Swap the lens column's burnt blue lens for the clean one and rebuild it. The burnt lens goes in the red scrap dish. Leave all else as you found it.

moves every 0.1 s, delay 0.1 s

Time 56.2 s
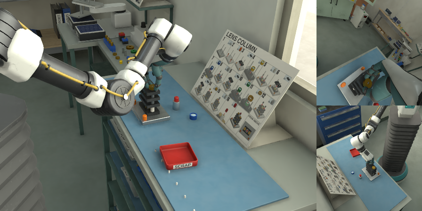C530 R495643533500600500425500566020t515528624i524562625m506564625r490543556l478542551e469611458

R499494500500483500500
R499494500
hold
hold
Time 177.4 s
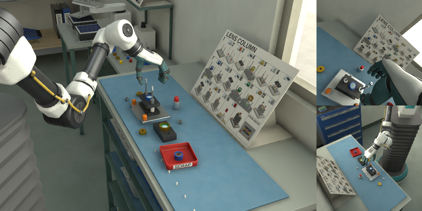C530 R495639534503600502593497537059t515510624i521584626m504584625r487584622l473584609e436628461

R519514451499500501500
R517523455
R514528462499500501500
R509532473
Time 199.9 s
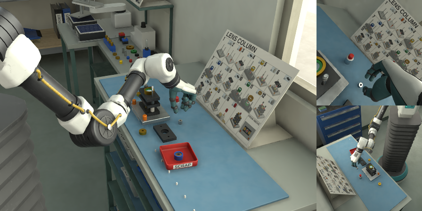C530 R521662522499600499580501559021t515529624i524565626m506565625r490540566l478539560e458627441

hold
hold
R499498500
hold
R498501500
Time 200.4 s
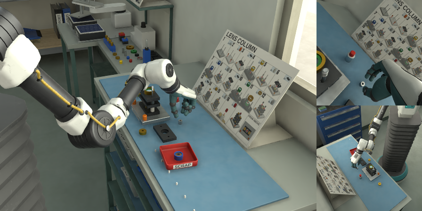C530 R521665522500600500581500559021t515529624i524565626m506565625r490540566l478539560e457628441

R498505500
R498511500
R499514500501499499500
R499514499t500505500i500495500m501496500
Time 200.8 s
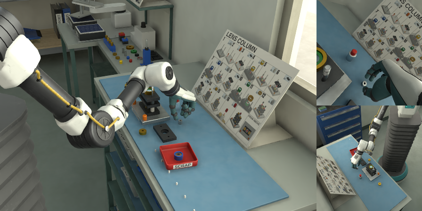C530 R521667522500600500581500559021t515529624i524565626m506565625r490540566l478539560e456628441

R499511499
R499506500500500500500t500505500i500494500m500496500
Rt500505500i500494500m500496500
Rt500504500i500494500m500496500
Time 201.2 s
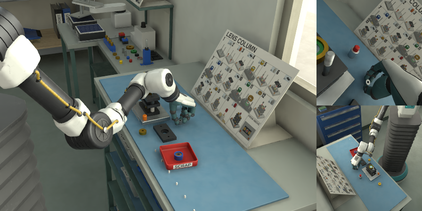C530 R521673522500600500580500560011t515534624i524559626m506560625r490540566l478539560e455629441

Rt500502500i500494500m500495500
Rt501503499i499498499m500499500r500500499
Rt501508497i499497498m500498498r500500498l501501498
Rt502513495i498496497m499497497r500500497
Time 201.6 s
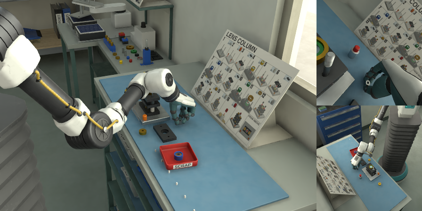C530 R521673522500600500580500560008t515534625i524556626m507558626r490540566l478539560e455629441

Ri499494498r500500497l501500497
R499494499t501511497m500495498r500500497l501500497
R499489499500501500500t501510497r500500497
R499480499500503500500i498492497r500500497l500500498
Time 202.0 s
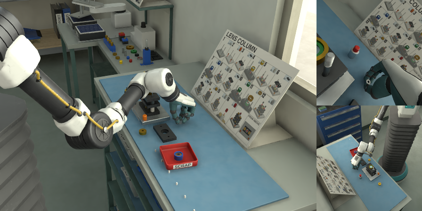C530 R521672522500600500580500560005t515537624i525557626m506558624r490540562l479539556e455629441

R498471500500505500500i498493497r500500497l500500498
R495461502500507500500
R492455503500510500500r500501497l500501498
R486453505500511500500
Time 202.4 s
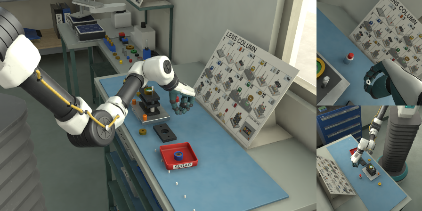C530 R520660523500600500584500554005t515537624i524556625m507558625r490540559l479539554e456628442

R481453507500511500500
R474457510499512500500t502510497m499495498r500501498l500501498
R469462512499512500500
R463470515499512500500
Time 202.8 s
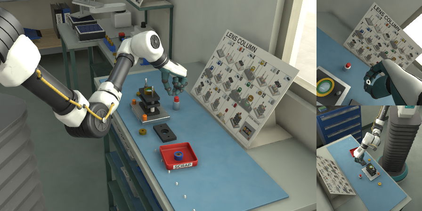C530 R512643526500600500592500539005t515537624i524556625m506558625r490541557l478541552e453626450

R460479515500511500500r499502499l500501500
R463489514500509500500
R471497511499507500500
R483503506
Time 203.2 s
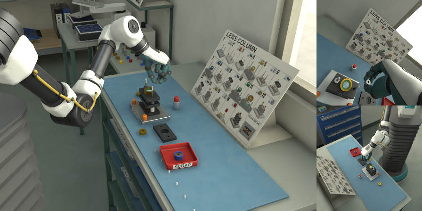C530 R498636532501600500597499526005t515537624i524556625m506558625r490543556l478542551e440626462

R492506502500502500500
R497505499
hold
hold
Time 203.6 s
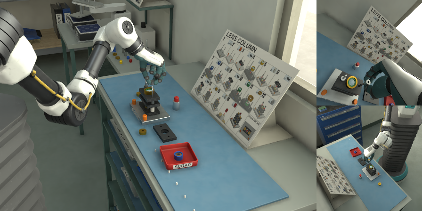C530 R495638533500600500597500523005t515537624i524556625m506558625r490543556l478542551e436626464

hold
R499498500
hold
R499499500
R498500500
R498501500
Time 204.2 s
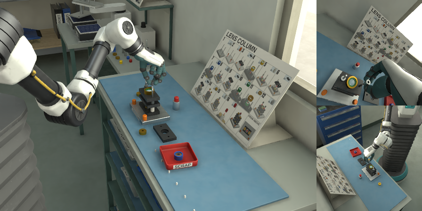C530 R495639533500600500597500523005t515537624i524556625m506558625r490543556l478542551e436626464

R498503500
R499504499
R499503499
R499502499
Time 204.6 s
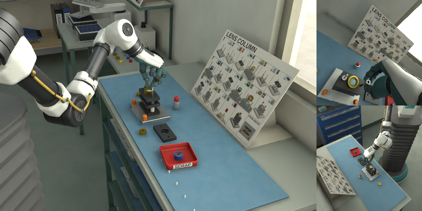C530 R495640533500600500597500523005t515537624i524556625m506558624r490543556l478542551e435626464

hold
hold
hold
R498508499
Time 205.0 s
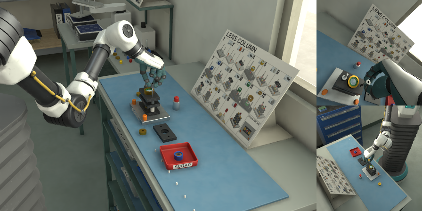C530 R495641533500600500597500523005t515537624i524556625m506558624r490543556l478542551e435626464

R498518499
R498522499
R499518500
R499511500
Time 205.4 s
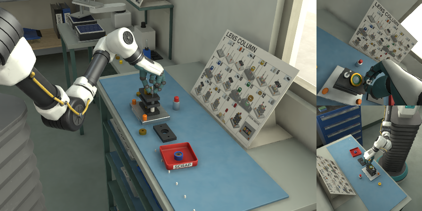C530 R495648533500600500597500523005t515537624i524556625m506558624r490543556l478542551e435628462

R498505500500500500500t502508498i499495499m500497499
R498501499t501503500i500498500m500499500
Rt500499500i500501500m500501500
Rt500497500i500503500m500503500
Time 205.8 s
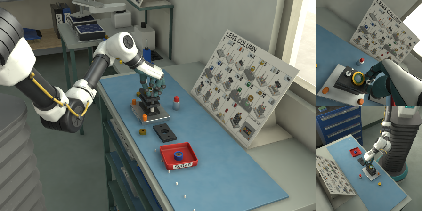C530 R495651533500600500597500523006t515536624i525556626m506559625r490543556l478542551e434629461

Rt500495499i500505499m500505499
Rt501492500i500510499m500508500r500498504l501498503
Rt501494500i499507500m500505500r500499504l500499503
Rr500498507l500499504
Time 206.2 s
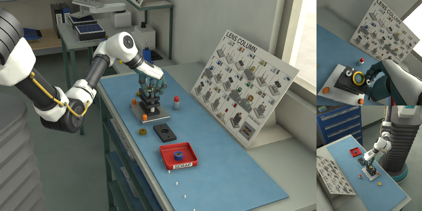C530 R495651533500600500597500523020t515530624i525564625m506565625r490542558l478541553e434629461

Rt500499500r500500504l500499502
Rr500500504l501498504
Rr500500502
Rr500500502l501499503
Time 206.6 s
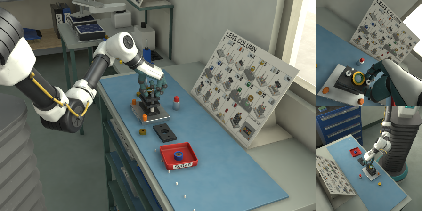C530 R495651533500600500597500523023t515528624i524566626m506566625r490541563l478539557e434629461

Rr500500502
Rr500500501
R499495500r500499501
R499489500
R499480500
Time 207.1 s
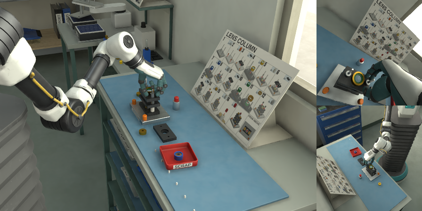C530 R495650533500600500597500523023t515528624i524566626m506566625r490540566l479539559e434629461

R499472499
R500471496t500487501i500512500m500512501
R502477491500499500500t500482501i500518500m500518501
R507488480500497500500t500484500
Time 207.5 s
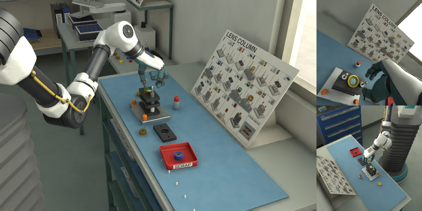C530 R495641532500600500597500523035t515522625i524572626m506572626r490540566l479539559e436627463

R513497466500496500500
R518507457500495500500
R518515456500495500500
R516524461500494500500
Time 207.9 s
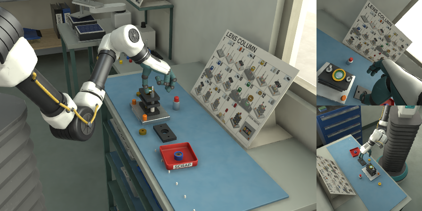C530 R501641519500600500596500528059t515510624i524584626m506584626r490540566l479539559e443630452

R512532468500495500500
R508537477500495500500
R505540484500495500500
R503535491500496500500
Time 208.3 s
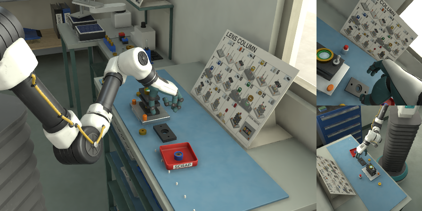C530 R506655507500600500593500536059t515510624i524584626m506584626r490540566l479539559e450634432

R501526496
R499515499500499500500
hold
R499500500
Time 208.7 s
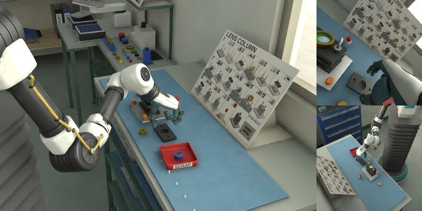C530 R507664506500600500592500538059t515510624i524584626m506584626r490540566l479539559e449635426

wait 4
R499499501
hold
hold
hold
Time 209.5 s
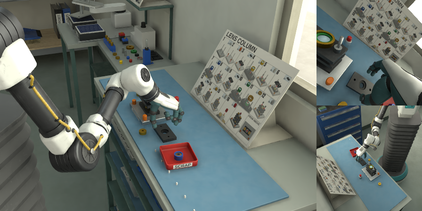C530 R507665506500600500592500538059t515510624i524584626m506584626r490540566l479539559e449635426

R499503500
R499508500
R499514499
R499516500t500506500i500495500m500495500
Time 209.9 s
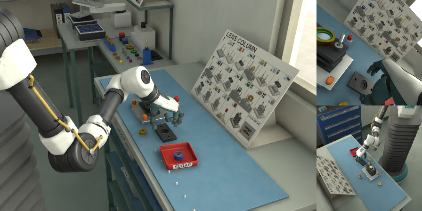C530 R507667506500600500592500538059t515510624i524584626m506584626r490540566l479539559e448635426

R499514500
R499510500i500495500m500495500
R499504499500500499500t500504500i500495500m500494500
Rt500499500i500495500m500494500
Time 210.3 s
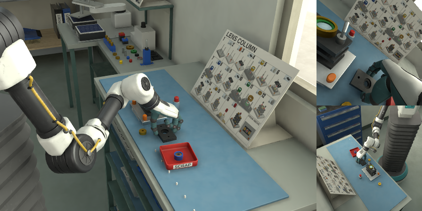C530 R507673506500600500592500538049t515515624i524579626m506579626r490540566l479539559e447636426

R499499500i500498500m500499500
Rt500508499i500497499m500497498r500500499
Rt501517498i500495499m500495498r500500497l500501498
Rt502523496i499492498m500491497l501500497
Ri499491499r500500497l501501497
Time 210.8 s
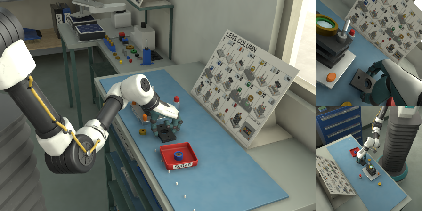C530 R507673506500600500592500538046t515515624i524576625m506576625r490540565l479539559e446636426

R499496500i499489499m500489498r500500497l501501498
R499491500l501501498
R499483501i499489498r500500497l500500498
R499473501t501521496l500500498
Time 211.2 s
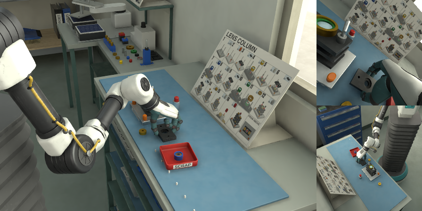C530 R507672506500600500592500538045t515516624i524576626m506576626r490540561l479540555e446636425

R498463503r500501497l500500498
R496455506
R494451511r500501498l500501498
R493450516
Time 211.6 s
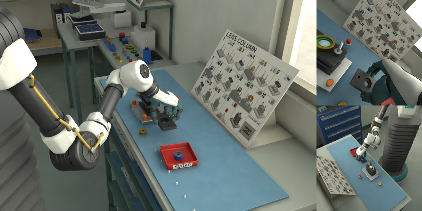C530 R506659507501600500592499538045t515516624i524576625m506576626r490541558l479540553e449634428

R490454522
R488458528r500501499l500501499
R485464533
R483470539
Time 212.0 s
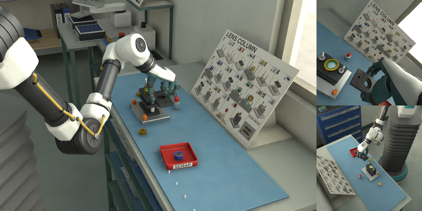C530 R503642515501600500592499538045t515516624i524576625m506576626r490541557l478541551e449632442

R481479542r499501499
R480488544500501500500
R482498539
R485507531
